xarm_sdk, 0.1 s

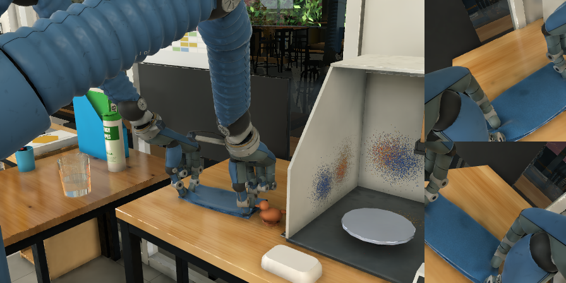R 813 -138 31, -4 -6 -100, 97 25 -6, 8, tips 27 51 198, 29 100 200, 11 70 120, -18 65 106. L 787 88 29, -6 -17 -98, -100 2 6, 0, tips 27 -56 196, 30 -93 197, 11 -69 118, -18 -65 104. Camera -74 -804 585, 71 64 -31, 66 -75 -3
right.set_servo_cartesian([813.4, -137.8, 31.4, -176.7, 2.9, 104.7])
right.set_gripper_position(46)
right.move_thumb(26.9, 50.7, 198.2)
right.move_index(29.1, 99.5, 199.9)
right.move_middle(10.8, 70.2, 119.5)
right.move_ring(-18.3, 64.7, 106.3)
left.set_servo_cartesian([787.1, 87.7, 28.7, 176.7, -10.0, -90.6])
left.set_gripper_position(0)
left.move_thumb(27.1, -55.7, 195.8)
left.move_index(29.9, -92.7, 197.3)
left.move_middle(10.8, -69.4, 117.6)
left.move_ring(-18.3, -64.7, 104.5)

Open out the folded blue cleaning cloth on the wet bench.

right.set_servo_cartesian([817.3, -137.6, 28.9, -176.5, 2.9, 104.7])
right.set_gripper_position(0)
right.move_thumb(27.9, 69.7, 193.2)
right.move_index(31.1, 82.5, 194.9)
right.move_middle(10.8, 69.2, 114.5)
right.move_ring(-18.3, 64.7, 101.3)
left.set_servo_cartesian([791.9, 87.9, 26.9, 176.5, -9.9, -90.6])
left.move_thumb(28.6, -76.0, 189.5)
left.move_index(32.8, -73.3, 191.2)
left.move_middle(10.8, -68.4, 112.6)
left.move_ring(-18.3, -64.7, 99.5)
